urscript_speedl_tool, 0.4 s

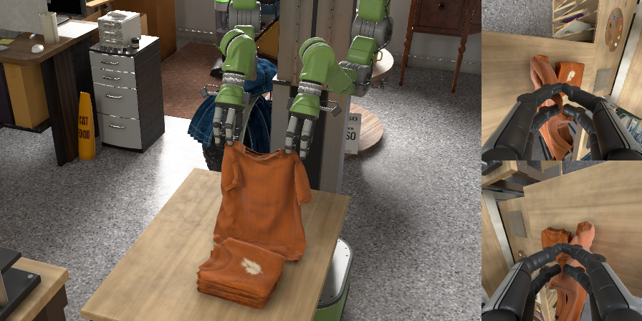R -35 732 1356, -13 87 -48, 31 49 82, 0, tips 18 -4 147, 18 5 148, -18 8 144, -18 -8 144. L 150 730 1296, -20 87 -45, -26 -49 -83, 0, tips 18 5 147, 18 -4 147, -18 -7 143, -18 10 144. Base. Camera 1024, 0 50 86, 100 -1 0

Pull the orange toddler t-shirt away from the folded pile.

speedl(in_tool([0.002, 0.148, 0.032, -0.13, 0.01, 0.00]), a=5) # right
rq_move(255) # right
set_thumb([0.000, 0.000, 0.000]) # right
set_index([0.000, 0.000, 0.000]) # right
set_middle([0.000, 0.000, 0.000]) # right
set_ring([0.000, 0.000, 0.000]) # right
speedl(in_tool([0.002, -0.147, 0.032, 0.11, 0.01, 0.01]), a=5) # left
rq_move(255) # left
set_thumb([0.000, 0.000, 0.000]) # left
set_index([0.000, 0.000, 0.000]) # left
set_middle([0.000, 0.000, 0.000]) # left
set_ring([0.000, 0.000, 0.000]) # left
set_base([0.000, 0.000, 0.000])
